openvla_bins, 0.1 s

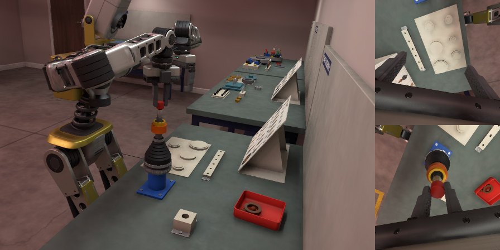R -91 -73 1024, -7 93 35, 90 -9 42, 25. L -29 -161 1211, -7 93 35, -64 -31 70, 110. Base. Camera 632, 7 -93 -35

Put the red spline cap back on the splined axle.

127 129 128 128 128 128 1 128 128 128 128 128 128 255 128 128 128
